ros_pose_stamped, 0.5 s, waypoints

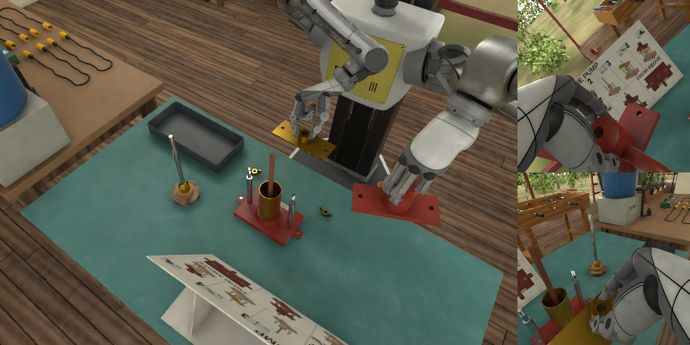R 485 19 214, 58 21 -78, 35 -94 0, 10, tips 16 33 134, 17 70 135, 7 48 68, -11 47 60. L 613 288 355, 0 0 -100, -98 17 0, 43, tips 14 -20 134, 26 -79 136, 7 -80 136, -11 -47 60. Base. Camera 1078 298 878, -50 -36 -79, -59 81 1
right_pose: {position: {x: 0.4854, y: 0.0194, z: 0.2144}, orientation: {x: -0.930, y: -0.167, z: -0.324, w: 0.056}}
right_gripper: {position: 0.0099}
right_thumb: {thumb_x: 0.0157, thumb_y: 0.0332, thumb_z: 0.1340}
right_index: {index_x: 0.0168, index_y: 0.0704, index_z: 0.1351}
right_middle: {middle_x: 0.0071, middle_y: 0.0483, middle_z: 0.0678}
right_ring: {ring_x: -0.0107, ring_y: 0.0470, ring_z: 0.0600}
left_pose: {position: {x: 0.6128, y: 0.2885, z: 0.3553}, orientation: {x: 0.643, y: -0.766, z: 0.002, w: 0.001}}
left_gripper: {position: 0.0430}
left_thumb: {thumb_x: 0.0136, thumb_y: -0.0204, thumb_z: 0.1341}
left_index: {index_x: 0.0259, index_y: -0.0793, index_z: 0.1357}
left_middle: {middle_x: 0.0065, middle_y: -0.0798, middle_z: 0.1356}
left_ring: {ring_x: -0.0108, ring_y: -0.0466, ring_z: 0.0605}
base: {forward: 0.0000, left: 0.0000, turn_left: 0.000}

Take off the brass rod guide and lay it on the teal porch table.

right_pose: {position: {x: 0.4838, y: 0.0176, z: 0.0925}, orientation: {x: -0.931, y: -0.166, z: -0.321, w: 0.056}}
right_gripper: {position: 0.0000}
right_thumb: {thumb_x: 0.0196, thumb_y: 0.0669, thumb_z: 0.1195}
right_index: {index_x: 0.0221, index_y: 0.0386, index_z: 0.1212}
right_middle: {middle_x: 0.0071, middle_y: 0.0475, middle_z: 0.0684}
right_ring: {ring_x: -0.0107, ring_y: 0.0464, ring_z: 0.0602}
left_pose: {position: {x: 0.6120, y: 0.2882, z: 0.3593}, orientation: {x: 0.643, y: -0.766, z: 0.002, w: 0.002}}
left_gripper: {position: 0.0280}
left_thumb: {thumb_x: 0.0126, thumb_y: -0.0564, thumb_z: 0.1231}
left_index: {index_x: 0.0237, index_y: -0.0607, index_z: 0.1312}
left_middle: {middle_x: 0.0058, middle_y: -0.0630, middle_z: 0.1300}
left_ring: {ring_x: -0.0108, ring_y: -0.0461, ring_z: 0.0604}
base: {forward: -0.0001, left: -0.0001, turn_left: 0.000}
